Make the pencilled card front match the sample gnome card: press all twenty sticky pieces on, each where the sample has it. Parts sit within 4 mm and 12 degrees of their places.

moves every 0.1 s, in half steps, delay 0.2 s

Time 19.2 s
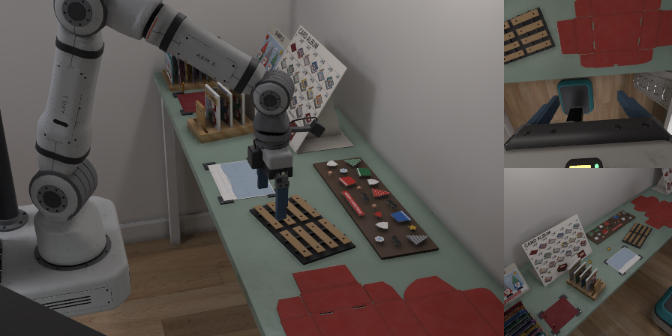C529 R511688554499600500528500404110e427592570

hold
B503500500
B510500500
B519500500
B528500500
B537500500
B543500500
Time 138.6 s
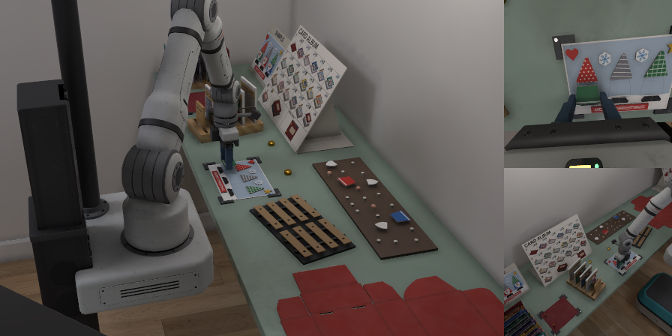C529 R482754712500600500528500404045e467620658

R500500500
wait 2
R500506500
R500512500
R500514500
R500512500
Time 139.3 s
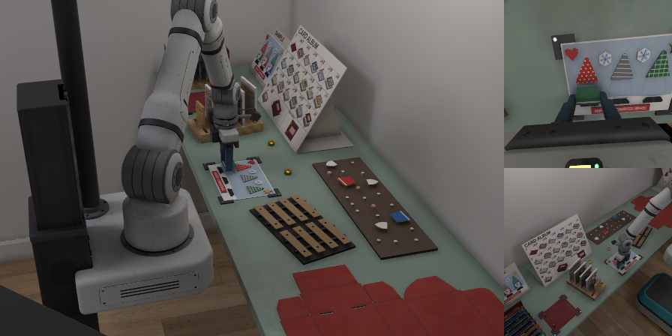C529 R482756712500600500528500404045e468621659

R500508500
R500504500500498500504
hold
hold
hold
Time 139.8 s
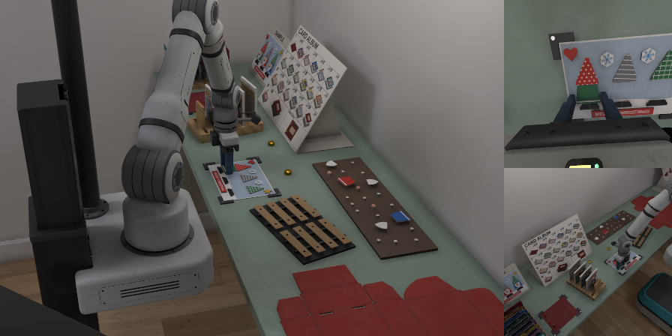C529 R482757712500600500529500404049e468622660

hold
hold
R500494500
R500488500500500500471
R500490500
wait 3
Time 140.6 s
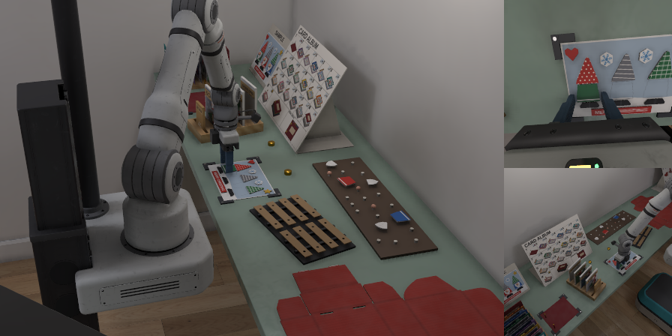C529 R482756712500600500529500404041e468621659

hold
hold
R500506500
R500512500
R500512500
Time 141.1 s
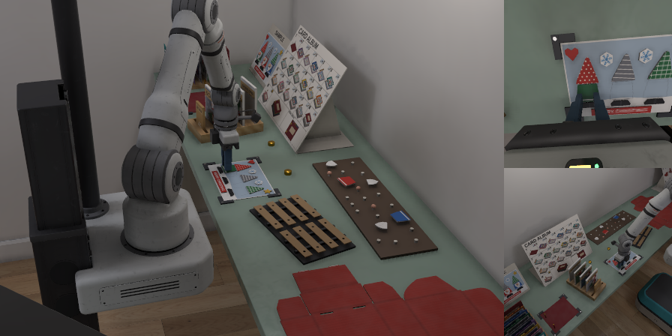C529 R482756712500600500529500404020e468622659

R500508500
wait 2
R500498500
R502484499500500500536
R515462494
R533450489
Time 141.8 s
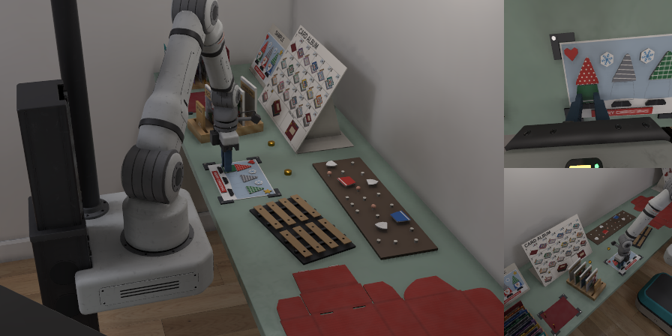C529 R482757712500600500529500404020e468622659

R556456485502498499500
R575470479
R590484473500496500500
R601494472499496498500
R603500471499496498500
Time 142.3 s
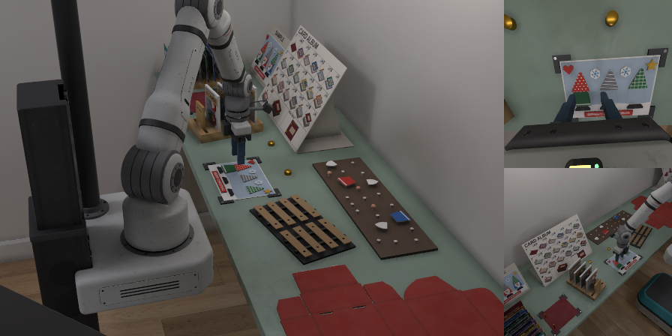C529 R495747708500600500530501405055e475617651

R603500471499494498500
R603500471
R604500468500496500500
R605500470500496500500
R603500471499496498500
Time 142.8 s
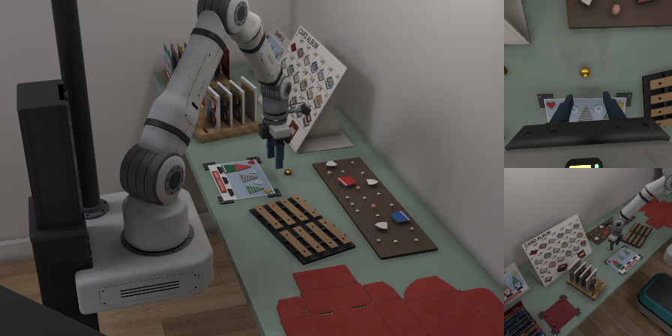C529 R522747700500600500534500406056e489620647

R603500471499494498500
R602498469
R598498471500496500500
R593500474499496498500
R577502478499496498500
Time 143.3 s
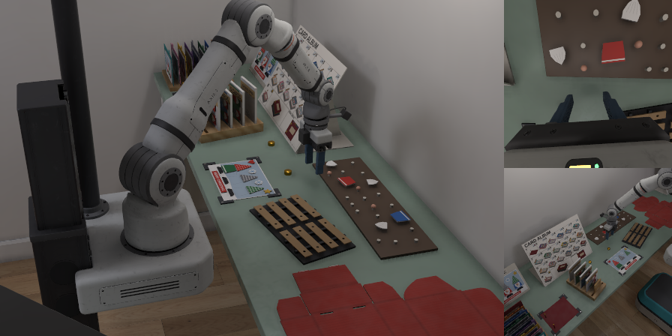C529 R550746693500600500538500407056e503626642

R558504482
R535506490
R518508495
R506506499
R502504499
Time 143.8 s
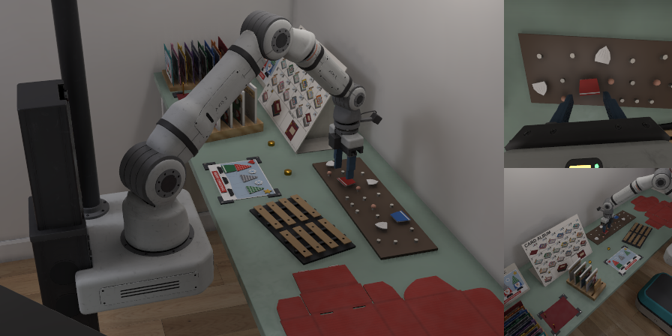C529 R565748688500600500540500408056e510631641

hold
R500502500
hold
hold
hold
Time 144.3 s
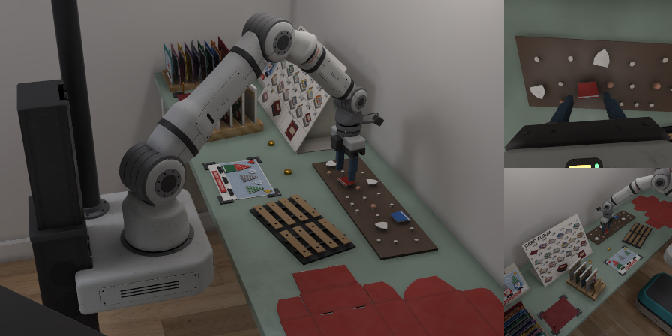C529 R566749688500600500540500408056e510632641

R498512501500498500500
R497522499
R497526499
R500522500
R500516500
R500510500
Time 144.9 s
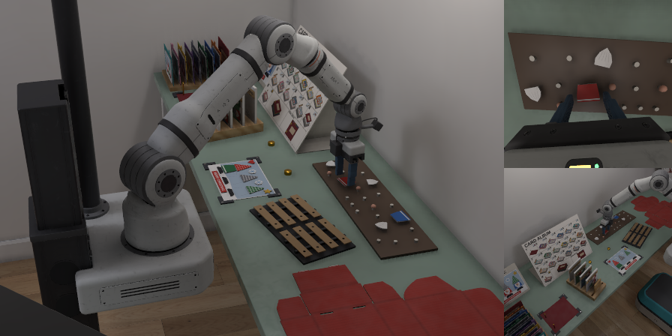C529 R566753688500600500541500409056e512634642

hold
hold
R500500500500500500487
hold
hold
hold
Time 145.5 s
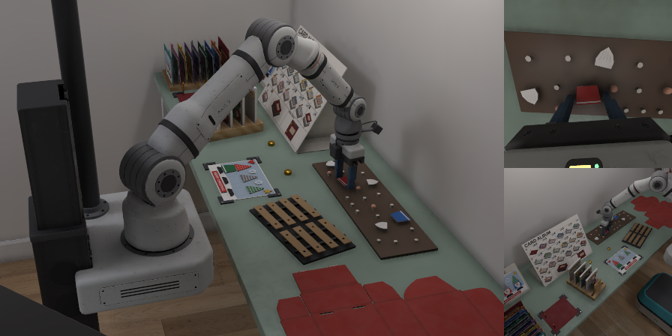C529 R566755688500600500541500409051e512635642

hold
hold
R500484500
R497472499
R482472501
R463484504500502500500
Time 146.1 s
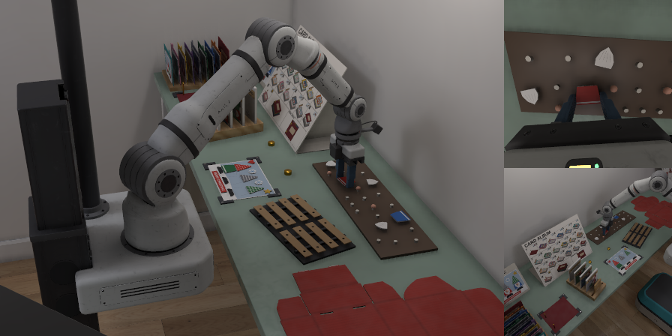C529 R566753688500600500541500409045e511633642

R440490508500504500500
R418492508500504500500
R400494509500504500500
R392498511500506500500
R389500510501506502500
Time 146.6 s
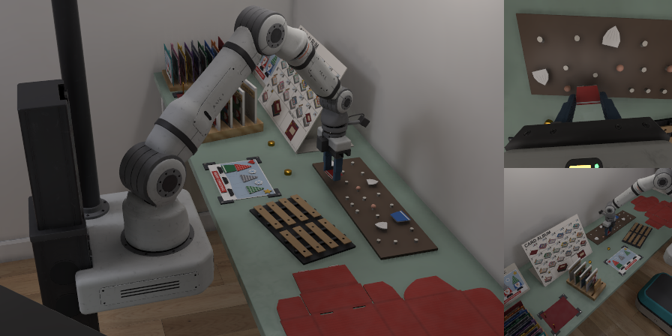C529 R554749689500600500539500408045e504627642

R388500511501506502500
R388500511
R388500511500504500500
R388500511501506502500
R389500510499506503500
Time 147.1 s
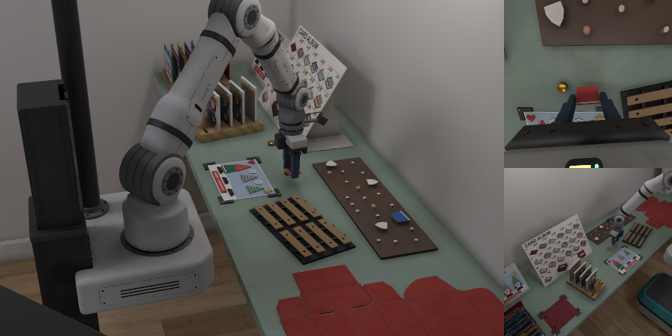C529 R522749692501600500534500406045e487617645

R392500511499506503500
R398502510500506500500
R415506508
R437510505501502502500
R462518505
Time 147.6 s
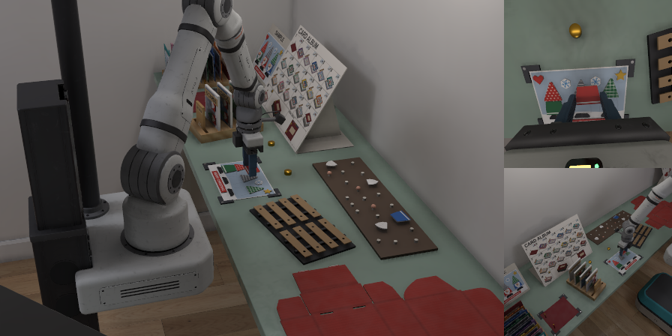C529 R494749695501600500529500404045e472613648

R480522502
R492518502
R498510501
R500504500
hold
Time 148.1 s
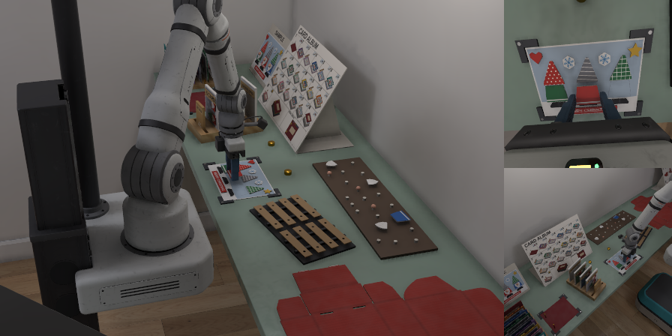C529 R487754696500600500528500404045e471615651

hold
R500506500
R500512500
R500514500
R500512500
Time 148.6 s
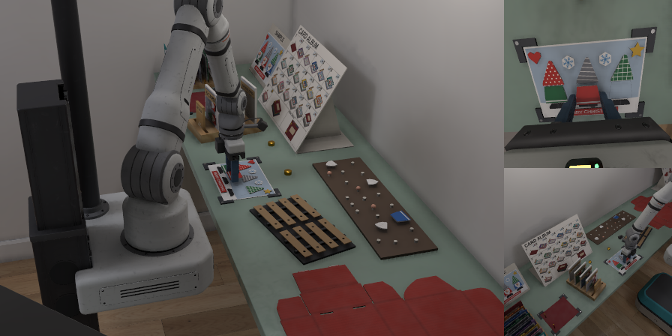C529 R487756696500600500528500404045e471616652

R500508500
R500504500500500500504
hold
hold
hold
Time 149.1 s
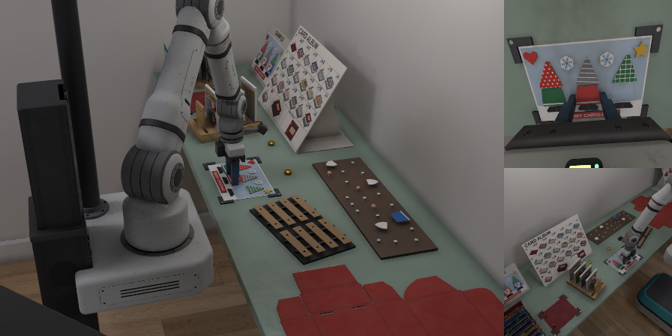C529 R487757696500600500528500404048e471617653

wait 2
R500494500
R500488500500500500471
R500488500
hold
R500500500
hold
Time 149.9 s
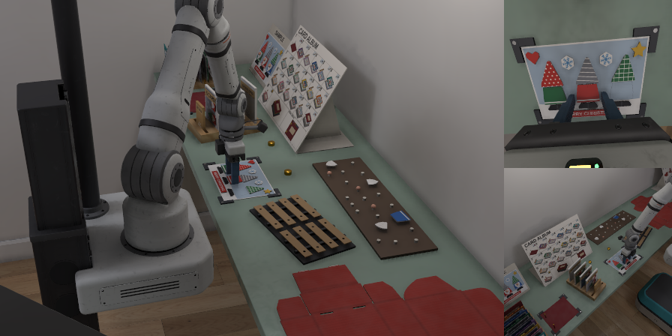C529 R487756696500600500528500404042e471616652

hold
hold
R500506500
R500512500
R500512500
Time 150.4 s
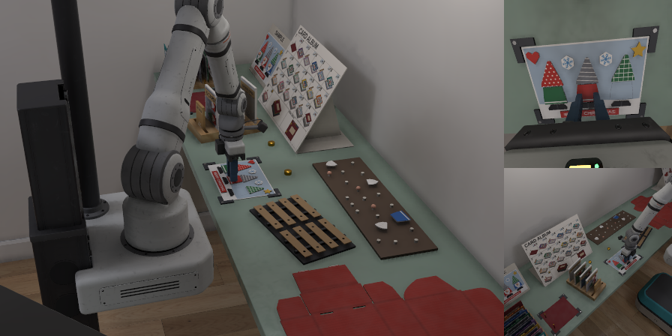C529 R487756696500600500528500404020e471616652

R500508500
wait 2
R500498500
R502486499500500500536
R518466490
R538450482
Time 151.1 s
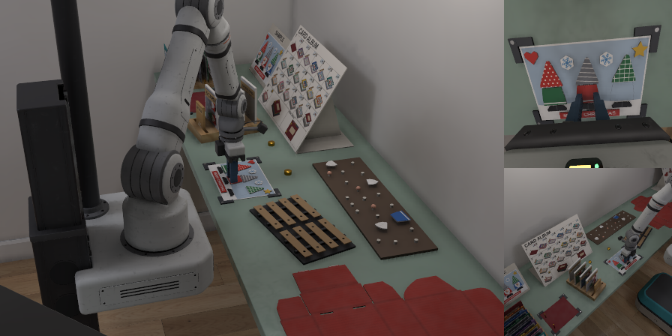C529 R487756696500600500528500404020e471616652

R565456469
R587470459500498500500
R601486452
R605494450499498498500
R607500450499498498500
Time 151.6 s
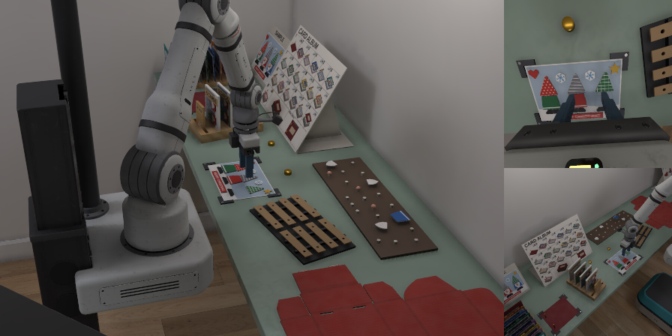C529 R502747689500600501529501404056e479611642

R607500450499498498500
R606500449499498498500
R605500450499498498500
R605500450499498498500
R606500449499498498500
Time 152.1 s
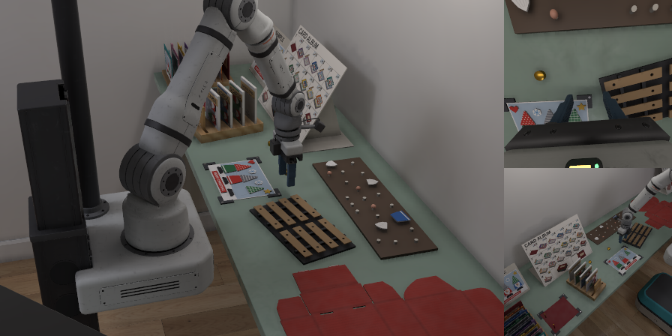C529 R530747675500600501531501405056e494613634

R607498450499498498500
R605498450
R605500450500498500500
R605500450500496500500
R606500451
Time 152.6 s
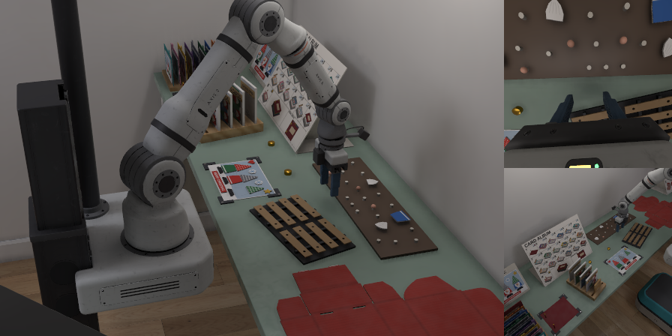C529 R557747662500600500532500405056e508619626

R605500450499498498500
R605500450
R601500452499498498500
R585502460
R565504469
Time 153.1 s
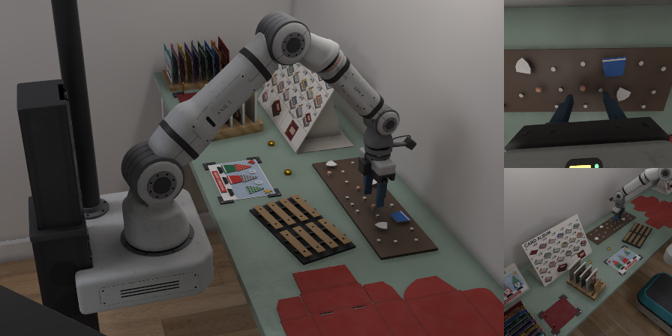C529 R582747651500600501534501406056e519627621

R541506480
R522508490
R509506495
hold
R500502500
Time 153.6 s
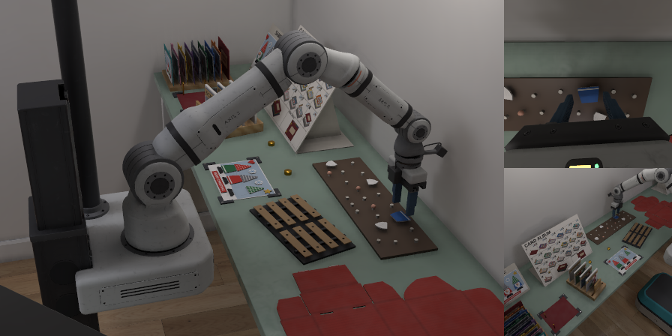C529 R598748644500600500535500406056e527635617

hold
hold
hold
R498510501500498500500
R496520502
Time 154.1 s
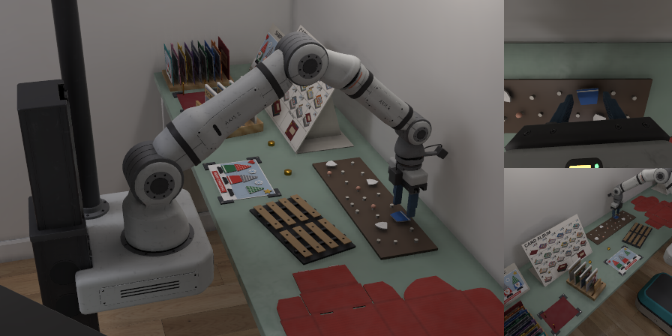C529 R598749643500600500535500406056e527635617

R498526501
R500524500
R500518500
R500508500
R500502500
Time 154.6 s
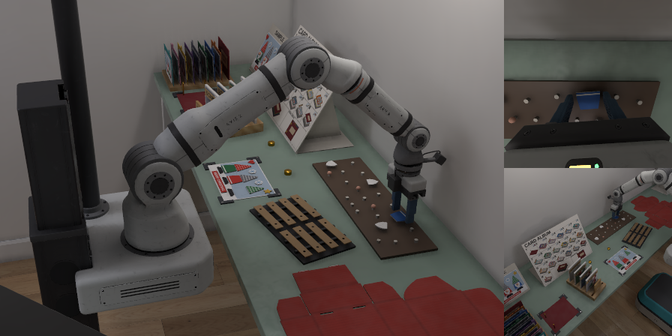C529 R598755644500600500536500407056e529638618

R500500500500500500487
hold
hold
hold
hold
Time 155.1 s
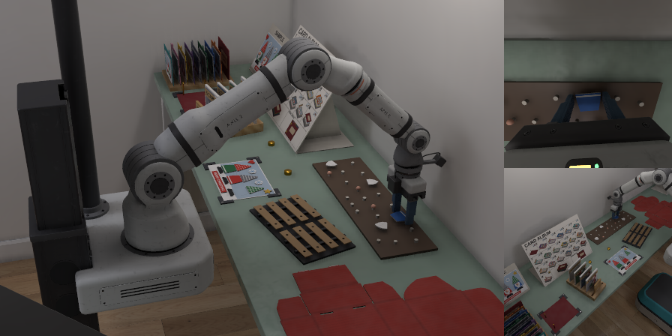C529 R598755644500600500536500407046e529639618

hold
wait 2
R500486500
R496474500500498500500
R482472505500488500500
R466482512500474500500
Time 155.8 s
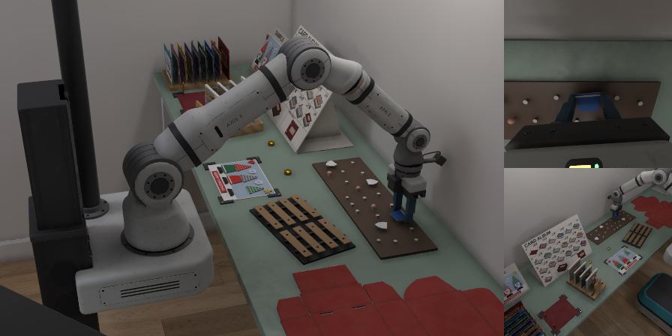C529 R598752644500600500536500407045e528637618

R444490519500454500500
R423494526498436501500
R408494532497424499500
R398498535500418500500
R394500535500416500500
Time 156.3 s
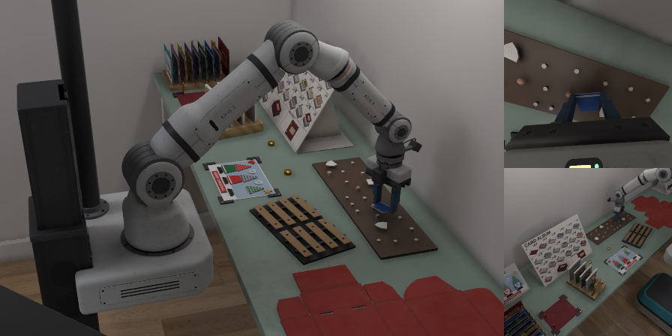C529 R584750648500600500568500427045e522630619

R394500535500414500500
R394500535498414501500
R396500534498414501500
R396500534500414500500
R394500535500414500500
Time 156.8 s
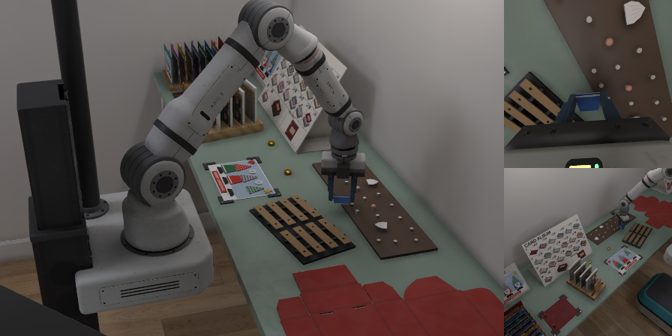C529 R554750658500600500600500504045e506617626

R394500535498414501500
R395500537498414501500
R397500536501414502500
R394500535501416502500
R394500535500416500500
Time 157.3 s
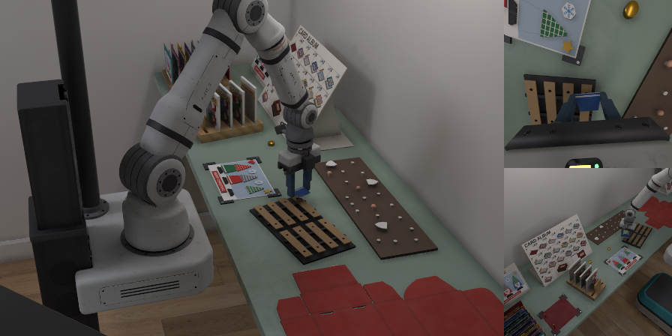C529 R526750668501600500567500574045e492611633

R394500535500414500500
R400498534500416500500
R405500531499422503500
R421506527499436503500
R438512520500452500500
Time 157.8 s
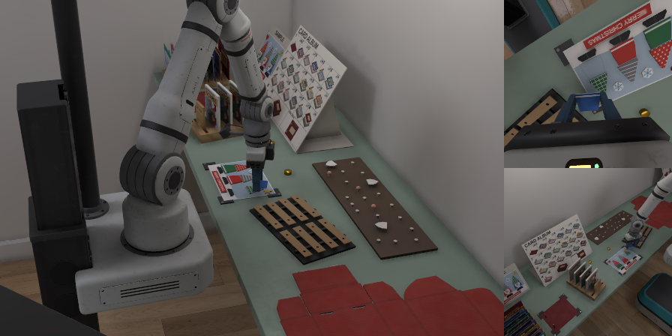C529 R500749676501600500498500600045e477608639

R464516513500470500500
R481518506501484502500
R493516504
R498510501
R500504500
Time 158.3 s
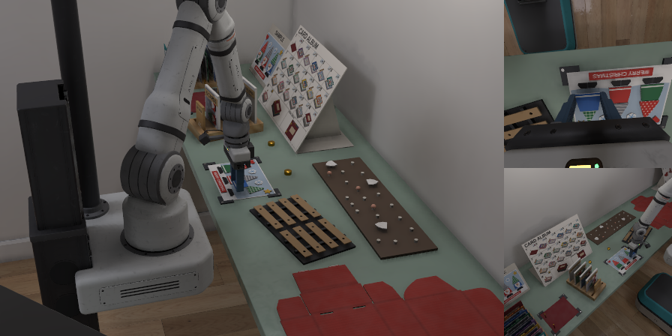C529 R490753679500600500472500596045e473610643

hold
R500502500
hold
R500500500
hold
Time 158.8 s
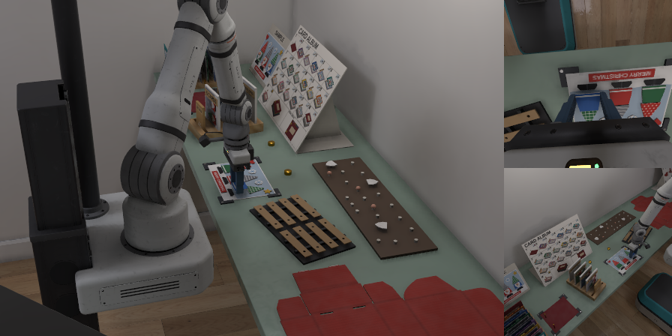C529 R490754679500600500472500596045e474611644

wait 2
R502506499
R504512498500502500500
R504514500
R502512499
R500506500
R500504500500500500504
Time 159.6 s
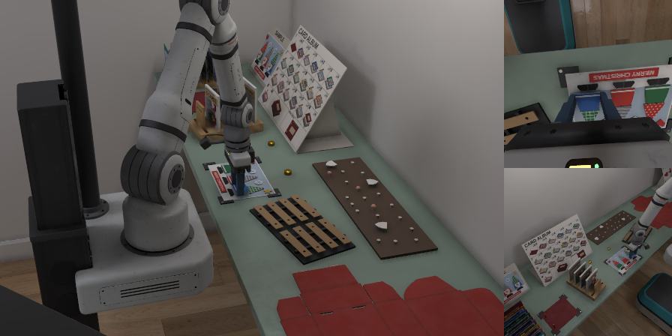C529 R491757679500600500473500596045e475612646

hold
hold
hold
hold
hold
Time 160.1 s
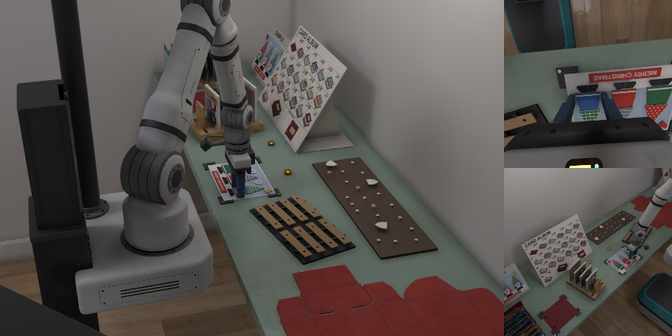C529 R491757679500600500473500596049e475613646

R500494500
R500488500500500500471
R499488498
hold
hold
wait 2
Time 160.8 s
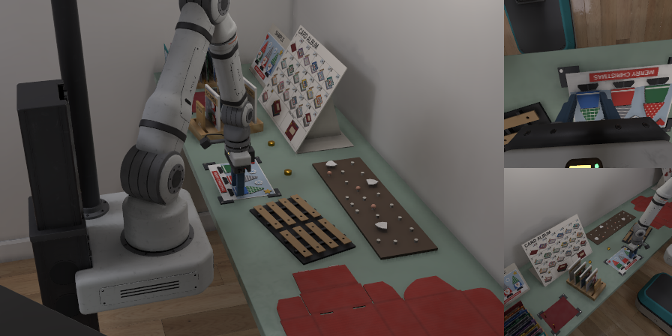C529 R491755679500600500473500596035e475611645

hold
hold
R500502500
R500508500
R501512502
R501510502
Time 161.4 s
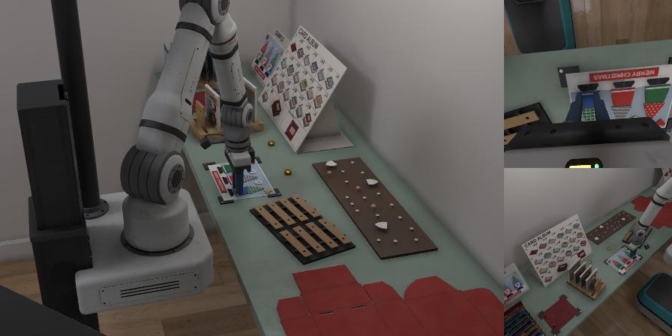C529 R491756679500600500473500596020e475612645

R501508502
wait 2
R500498500
R503486501500502500521
R520466503500510500500
R541450505502522499500
